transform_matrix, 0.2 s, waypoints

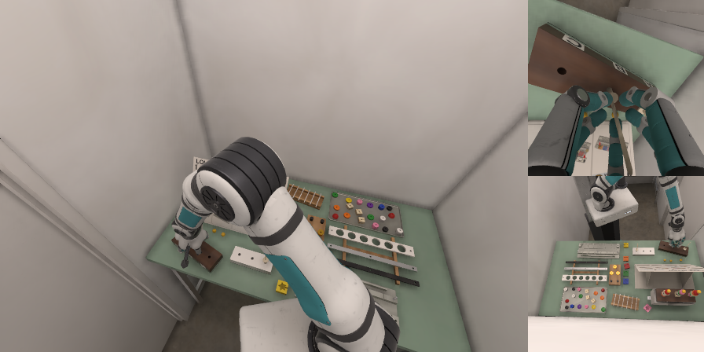R 462 397 88, 26 18 -95, 84 44 31, 26, tips 0 -21 146, 20 -6 146, 12 17 147, -13 17 146, -20 -6 147. Base. Camera 22 178 877, 69 -10 -72, -14 -99 0
matrix: -0.476 0.840 0.259 0.462 0.879 0.442 0.182 0.397 0.038 0.314 -0.949 0.088; gripper: 0.026; thumb: 0.000 -0.021 0.146; index: 0.020 -0.006 0.146; middle: 0.012 0.017 0.147; ring: -0.013 0.017 0.146; little: -0.020 -0.006 0.147
base: 0.000 0.000 0.000

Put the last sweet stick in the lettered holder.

matrix: -0.476 0.840 0.259 0.462 0.879 0.442 0.182 0.397 0.038 0.314 -0.948 0.095; gripper: 0.027; middle: 0.012 0.018 0.147
